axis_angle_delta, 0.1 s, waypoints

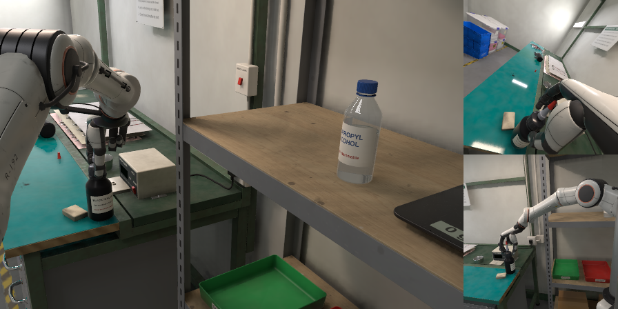R -228 802 165, -14 2 -99, -56 82 10, 57, tips 21 27 177, 34 106 178, 8 106 177, -14 57 94, -30 55 84. Camera 368 -183 625, -20 91 -36, 97 23 3

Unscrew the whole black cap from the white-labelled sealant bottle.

position: 0.0 0.0 0.1; rotation: -0.21 0.32 -0.92 16.9; gripper: 5.8; thumb: 0.0 0.0 0.0; middle: 0.0 0.0 0.1; ring: 0.0 0.0 -0.1; little: 0.0 0.0 0.0
